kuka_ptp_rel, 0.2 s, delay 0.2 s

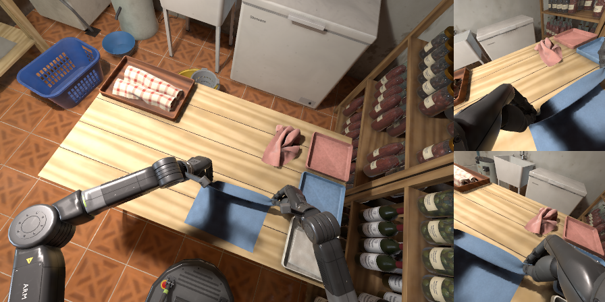R joints 61 31 -50 84 58 -73 42, 587 -120 93, -14 34 -93, 99 8 -12, 0, tips 14 41 125, 18 51 126, 4 49 127, -12 47 122, -28 49 109. L joints 80 41 -83 86 76 -53 50, 574 129 86, -16 -37 -92, -99 10 13, 0, tips 15 -42 124, 22 -49 125, 5 -46 125, -13 -47 121, -27 -49 110. Torso joints 330. Base. Camera 378 65 858, 39 5 -92, 34 -93 9

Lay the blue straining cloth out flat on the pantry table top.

R: PTP_REL {A1 1.44, A2 -3.10, A3 -0.80, A4 -7.16, A5 0.22, A6 0.67, A7 -3.45}
L: PTP_REL {A1 -0.32, A2 -3.61, A3 -0.13, A4 -6.58, A5 1.46, A6 -0.90, A7 -3.79}
